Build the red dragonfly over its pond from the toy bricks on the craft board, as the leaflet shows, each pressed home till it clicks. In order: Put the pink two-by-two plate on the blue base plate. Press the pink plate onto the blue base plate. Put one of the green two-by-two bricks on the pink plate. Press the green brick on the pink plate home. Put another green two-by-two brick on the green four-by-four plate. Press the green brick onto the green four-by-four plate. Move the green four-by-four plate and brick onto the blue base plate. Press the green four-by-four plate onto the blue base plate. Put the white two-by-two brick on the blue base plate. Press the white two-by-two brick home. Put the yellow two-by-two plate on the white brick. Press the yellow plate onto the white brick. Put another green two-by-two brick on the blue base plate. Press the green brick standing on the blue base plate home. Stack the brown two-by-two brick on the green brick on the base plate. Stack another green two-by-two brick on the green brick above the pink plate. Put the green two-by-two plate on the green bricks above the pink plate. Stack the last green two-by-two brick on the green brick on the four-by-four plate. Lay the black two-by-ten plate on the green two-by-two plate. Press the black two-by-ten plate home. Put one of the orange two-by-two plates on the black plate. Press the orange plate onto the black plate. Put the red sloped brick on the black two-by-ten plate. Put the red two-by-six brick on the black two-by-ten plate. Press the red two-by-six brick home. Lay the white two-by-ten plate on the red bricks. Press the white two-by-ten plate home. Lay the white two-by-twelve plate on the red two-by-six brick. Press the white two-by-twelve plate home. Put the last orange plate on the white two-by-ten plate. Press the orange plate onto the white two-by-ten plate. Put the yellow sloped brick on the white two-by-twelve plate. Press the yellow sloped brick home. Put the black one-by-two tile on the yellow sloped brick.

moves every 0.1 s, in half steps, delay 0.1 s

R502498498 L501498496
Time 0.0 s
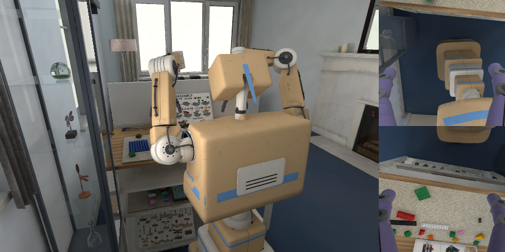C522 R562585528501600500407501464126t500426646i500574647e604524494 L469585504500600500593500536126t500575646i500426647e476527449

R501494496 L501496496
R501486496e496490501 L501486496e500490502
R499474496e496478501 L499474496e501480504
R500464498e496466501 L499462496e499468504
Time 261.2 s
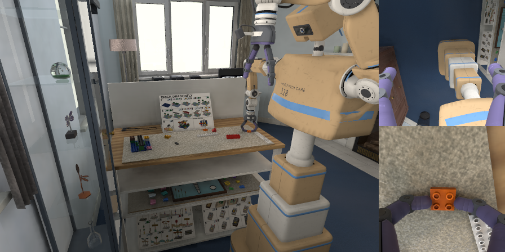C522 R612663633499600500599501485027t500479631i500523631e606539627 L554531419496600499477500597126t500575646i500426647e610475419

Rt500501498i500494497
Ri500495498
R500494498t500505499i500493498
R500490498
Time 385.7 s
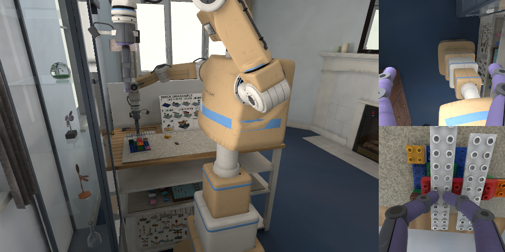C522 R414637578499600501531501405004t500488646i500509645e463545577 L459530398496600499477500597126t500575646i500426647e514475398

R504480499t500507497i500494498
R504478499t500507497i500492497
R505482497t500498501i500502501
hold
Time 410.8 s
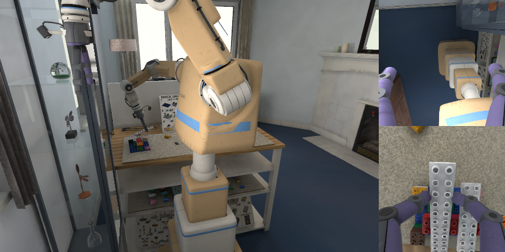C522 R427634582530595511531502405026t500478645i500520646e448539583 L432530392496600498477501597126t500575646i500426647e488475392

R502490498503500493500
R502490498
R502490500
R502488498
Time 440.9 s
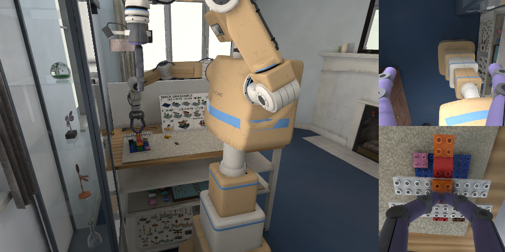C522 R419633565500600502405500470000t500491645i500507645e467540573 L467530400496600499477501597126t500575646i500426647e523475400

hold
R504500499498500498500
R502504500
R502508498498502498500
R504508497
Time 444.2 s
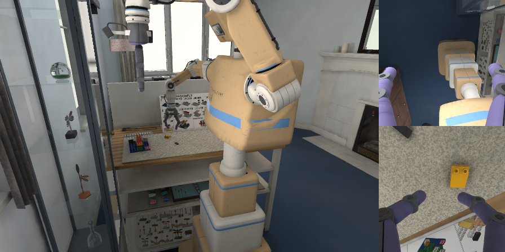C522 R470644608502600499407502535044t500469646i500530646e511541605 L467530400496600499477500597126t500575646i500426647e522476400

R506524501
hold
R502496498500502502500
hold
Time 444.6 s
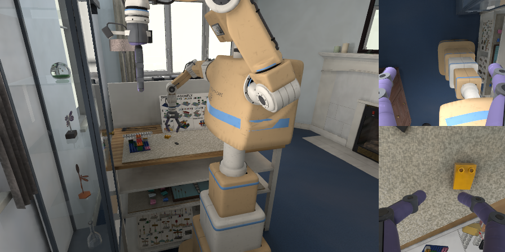C522 R471648609501600499407501536044t500469646i500530646e509542605 L467530400496600499477500597126t500575646i500426647e522476400

hold
hold
B507500500
B517500500
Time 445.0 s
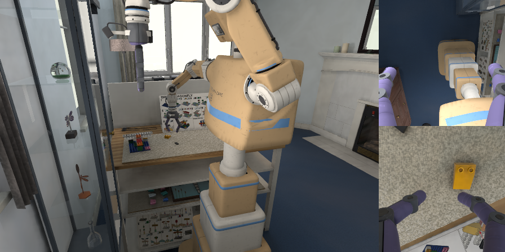C522 R471648609501600499407501536044t500469646i500530646e509542605 L467530400496600499477500597126t500575646i500426647e522476400

B525500500
B527500500
B523500500
B513500500
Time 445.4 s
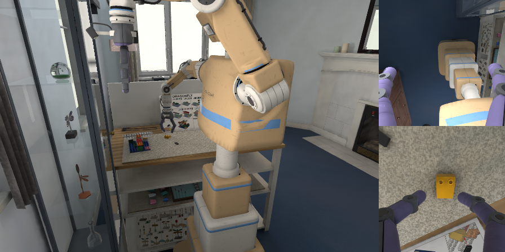C522 R460648606501600500407501536044t500470646i500530646e500542603 L456531397496600499477500597126t500575646i500426647e514476398

R511494502500500500500
hold
hold
R497498496
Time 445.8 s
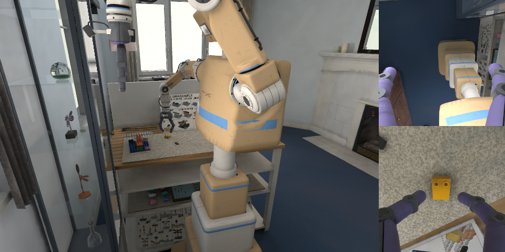C522 R460648606501600499407501536044t500469646i500530646e498541602 L456530397496600498477500597126t500575646i500426647e512475397

hold
hold
hold
hold
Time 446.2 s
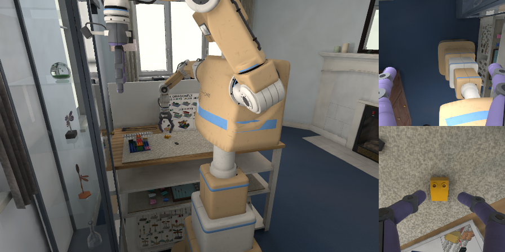C522 R459648606501600500407502536044t500470646i500530646e497542602 L455531397496600499477501597126t500575646i500426647e511476397

hold
R502496498
R504504497
R507522496500496500500
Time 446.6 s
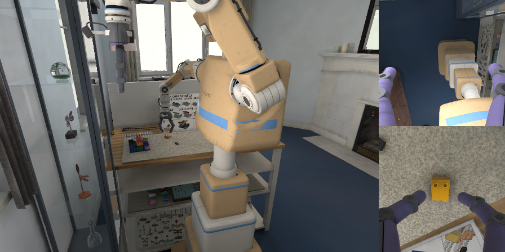C522 R459648606501600499407501536044t500470646i500530646e497542602 L455530397496600499477500597126t500575646i500426647e511476397

R510536498500494500500
R508538498
R504530499
R504514497
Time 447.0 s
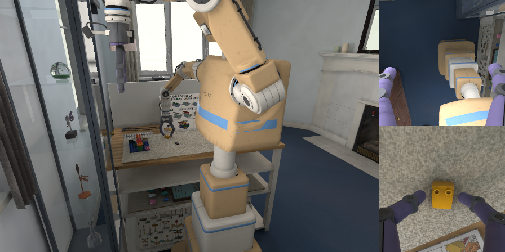C522 R460656606502600499406502534044t500469646i500530646e494544601 L455530397496600499477501597126t500575646i500426647e511476397

hold
hold
Rt500510500i500491501
Rt500512500i500489501
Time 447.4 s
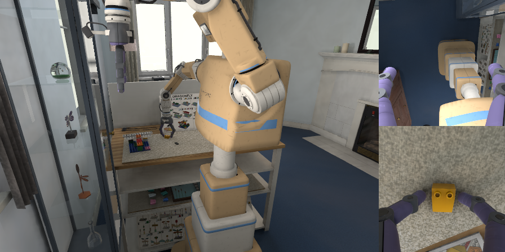C522 R460657606502600499406502534044t500470646i500530646e492544600 L455530397496600499477500597126t500575646i500426647e511476397

Rt500513500i500488500
Rt500503500i500489500
Rt500508497i500488496
Rt500517492i500474488
Rt500526487i500464480
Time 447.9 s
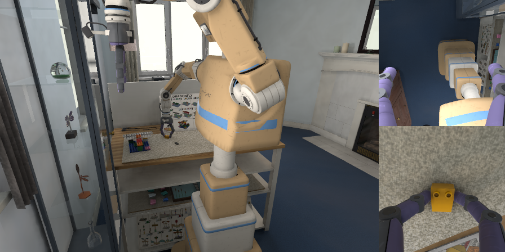C522 R460657606501600499406502534027t500478647i500522648e492544600 L455530397496600499477500597126t500575646i500426647e511476397

hold
R502488500t500526488i500463481
R502470500
R500448498
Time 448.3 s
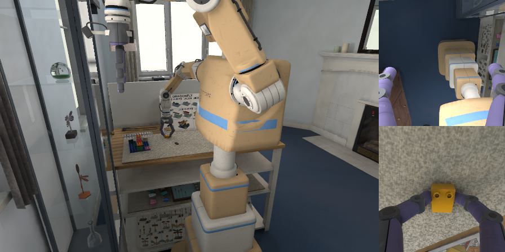C522 R460657606502600499406502534025t500480646i500522647e493544600 L455530397496600499477501597126t500575646i500426647e511476397

R497428496
R487418488500496500500
R468416474500484500500
R444424458500472500500
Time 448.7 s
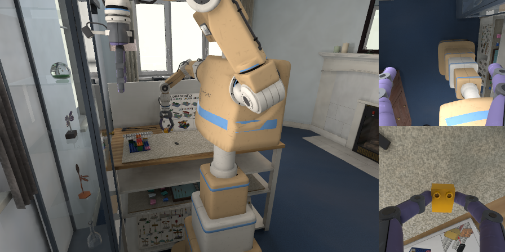C522 R459644605501600500406501533025t500480646i500522647e500540603 L455530397496600498477501597126t500575646i500426647e511476397

R423444446500464498500
R414466438500462498500
R408478433500462498500
R408482433500460500500
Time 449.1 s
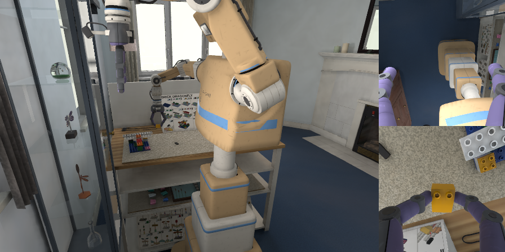C522 R445633596501600499401501511025t500480646i500522647e491540600 L455531397496600499477501597126t500575646i500426647e511476397

R411484435502462500500e409496443
R416486438502464502500
R423488445500468502500
R440500455500474500500
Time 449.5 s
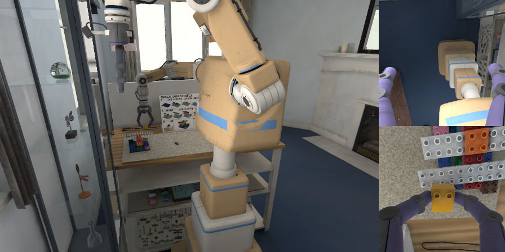C522 R426630583502600500401502483025t500480646i500522647e472540589 L455530397496600498477501597126t500575646i500426647e511476397

R461516471500484500500
R480522484
R496512493
R502500498
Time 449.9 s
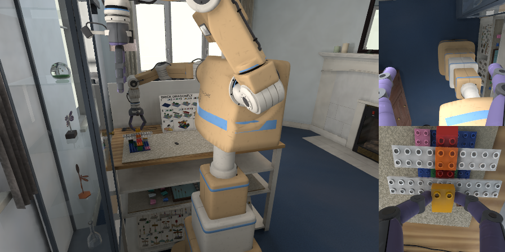C522 R416633576502600500404502471025t500480646i500522647e463542580 L455530397496600499477501597126t500575646i500426647e511476397

R504496499500500502500
hold
hold
R504498497501500504500
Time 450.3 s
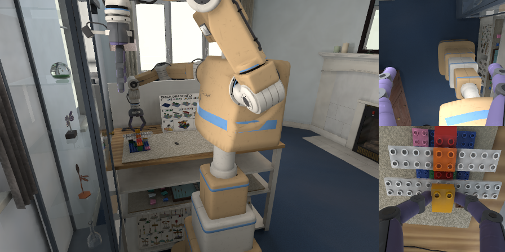C522 R416633576502600500404501470025t500480646i500522647e463542580 L455530397496600499477501597126t500575646i500426647e511476397

R503500495499500506500
R503502495
R504506497
R504506499
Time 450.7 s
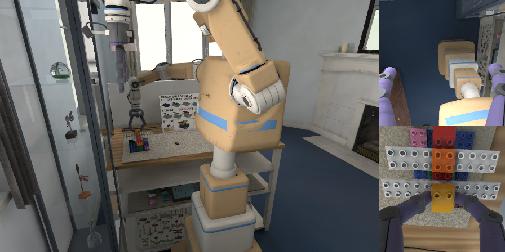C522 R416634576499600500404499471025t500480646i500522647e464543582 L455530397496600499477501597126t500575646i500426647e511476397

R504504499
R504502497
R504498497
hold
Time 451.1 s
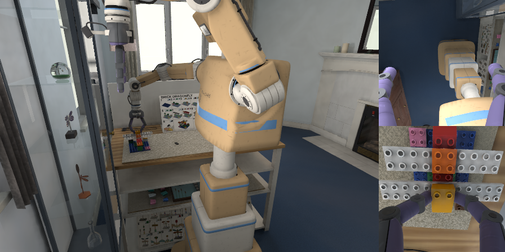C522 R416636576499600500404499471025t500480646i500522647e464544582 L455530397496600499477501597126t500575646i500426647e511476397

hold
R504500497
R504504497
R504508497
R502510498
R502512500
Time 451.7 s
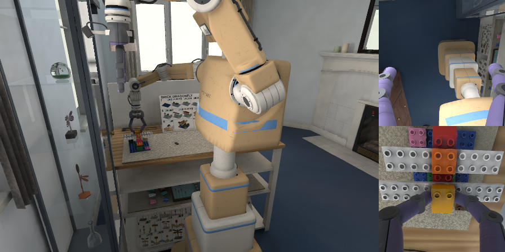C522 R416636576499600500404499471025t500480646i500522647e464544581 L455530397496600499477500597126t500575646i500426647e511476397

R502514500
hold
hold
R502516498
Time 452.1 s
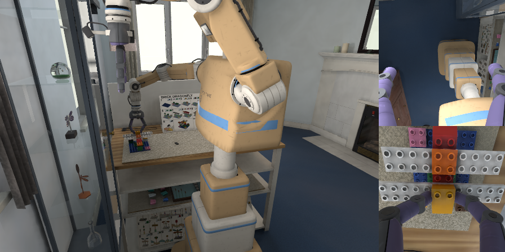C522 R416637576499600500404499471025t500481645i500522647e463544581 L456530397496600499477500597126t500575646i500426647e511476398

hold
R502518500
hold
hold
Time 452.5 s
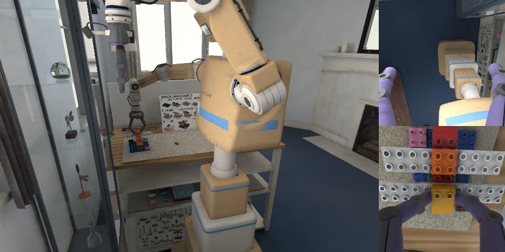C522 R416637576499600500404499471025t500481645i500522647e463544580 L455531397496600499477500597126t500575646i500426647e511476398

hold
R502504500
R504494499t500519493i500471488
R504494499t500507498i500489497
R504494499t500499500i500501500
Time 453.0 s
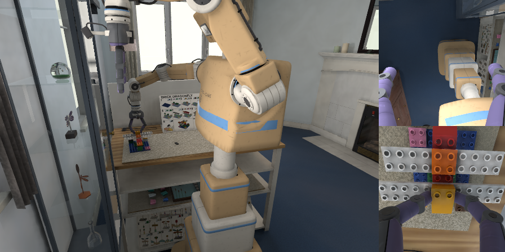C522 R416637576499600500404499470025t500480645i500522647e463544581 L455531397496600499477500597126t500575646i500426647e511476398

Rt500497500i500503500
Rt500496500i500504500
Rt500492500i500506499
Rt500494500
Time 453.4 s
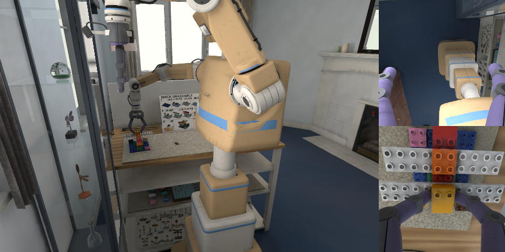C522 R416636576499600500404499471032t500477646i500525647e464544582 L455530397496600499477501597126t500575646i500426647e511476397

Ri500503499
R504494499
R504488497
R502478498
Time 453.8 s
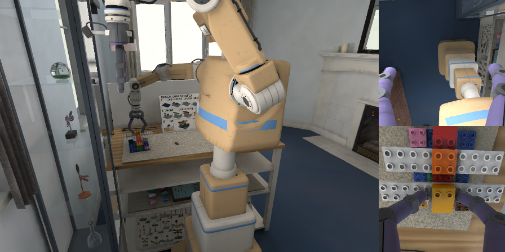C522 R416636576499600500404499471042t500471646i500529646e464544582 L455530397496600499477501597126t500575646i500426647e511476397

R502470498
R504468499
R506478499i500499501
hold
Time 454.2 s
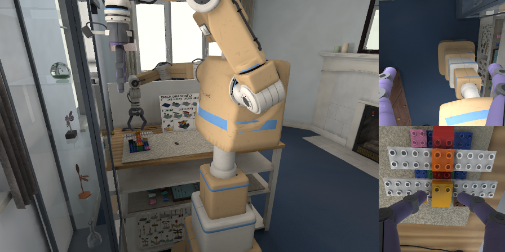C522 R416631576499600500404499470042t500471646i500530646e465542583 L455530397496600499477501597126t500575646i500426647e511476397

hold
Rt500504501i500495500
Ri500494500
Rt500504500
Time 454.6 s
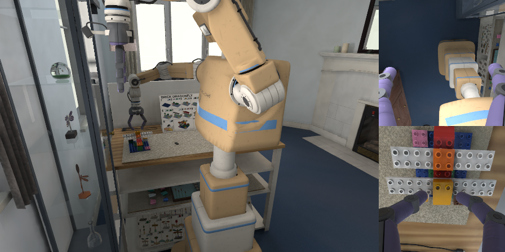C522 R416631576499600500404499471037t500473646i500527647e465541583 L455530397496600499477501597126t500575646i500426647e511476397

Rt500506500i500494500
Rt500506500i500494500
Rt500505500i500494500
Rt500506500i500494500
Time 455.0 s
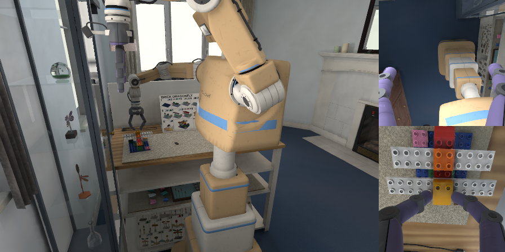C522 R416631576499600500404499471024t500480646i500520647e465541583 L455530397496600499477501597126t500575646i500426647e511476397

Rt500506500i500494500
Rt500505500i500494500
Rt500506500i500494500
Rt500506498i500491497
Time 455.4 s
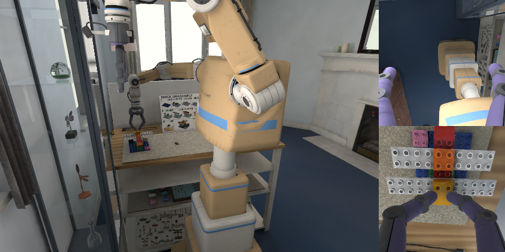C522 R416631576499600500404499471010t500486646i500513647e465541583 L455530397496600499477501597126t500575646i500426647e511476397

Rt500503500i500498500
hold
Ri500502501
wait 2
R502500491502500498500
R503502485501500496500
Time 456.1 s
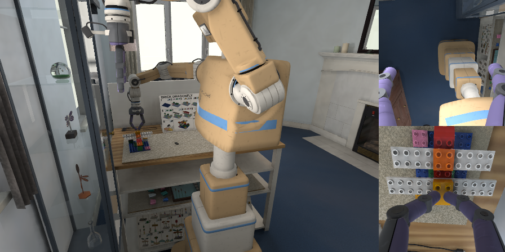C522 R416631576499600500404499471003t500490646i500510647e465541583 L455530397496600499477501597126t500575646i500426647e511476397

R503504487501500496500
R505506495
R504508499
R504512499t500499500
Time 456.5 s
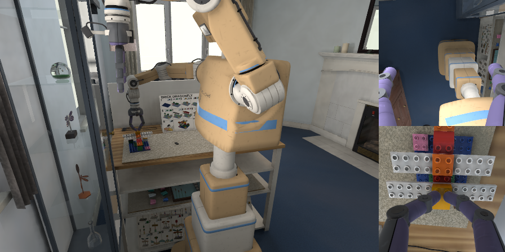C522 R416632574502600500404502470003t500490646i500510646e463542581 L455530397496600499477500597126t500575646i500426647e511476397

hold
R504510499
R504502499
R504494499t500503499i500495498
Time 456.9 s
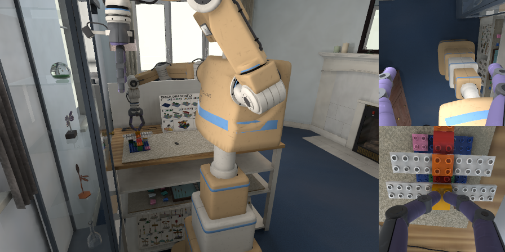C522 R416632574501600500404501471003t500490645i500509646e463542580 L455530397496600499477500597126t500575646i500426647e511476398

R504488499t500506498i500491496
R504484499
Rt500497501i500504502
Ri500504502
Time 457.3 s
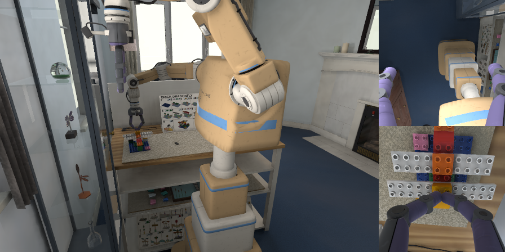C522 R416631574502600500404502470000t500493645i500506644e463542581 L455530397496600498477501597126t500575646i500426647e511476397

hold
Rt500499501
hold
R504500499
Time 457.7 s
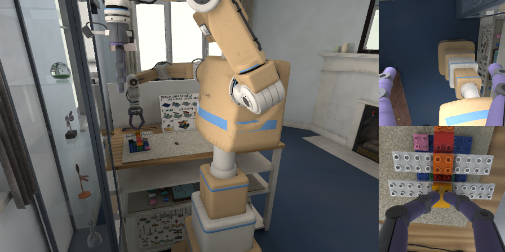C522 R416630574501600500404501470003t500489646i500509646e463541581 L455530397496600499477501597126t500575646i500426647e511476397

R504504499
R504506499
R504508499
R504510499
